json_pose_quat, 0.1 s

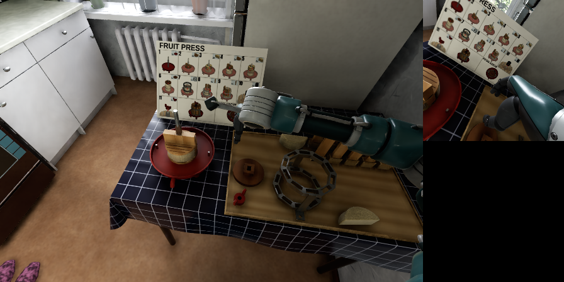R 567 -65 133, 3 11 -99, 99 -13 2, 51, tips 15 14 124, 23 80 125, 7 80 125, -10 40 66, -22 39 59. Base. Camera 131 0 597, 65 3 -76, 4 -100 0
{"arm": {"position": [0.567, -0.065, 0.133], "rotation": [0.030, -0.751, -0.657, -0.046], "gripper": 0.051, "thumb": [0.015, 0.014, 0.124], "index": [0.023, 0.080, 0.125], "middle": [0.007, 0.080, 0.125], "ring": [-0.010, 0.040, 0.066], "little": [-0.022, 0.039, 0.059]}, "base": [0.000, 0.000, 0.000]}

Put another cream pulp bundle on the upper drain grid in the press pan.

{"arm": {"position": [0.583, -0.128, 0.117], "rotation": [0.020, -0.755, -0.655, -0.032], "little": [-0.021, 0.040, 0.059]}}
